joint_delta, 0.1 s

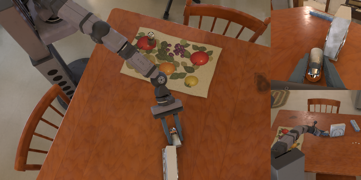R joints 61 87 31 -79 33 97, 301 -747 20, -14 -86 -49, -99 16 0, 39. Torso joints 716. Camera 115 -861 1166, 11 33 -94, 90 -44 -5

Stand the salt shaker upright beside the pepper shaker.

R498453557485500518481
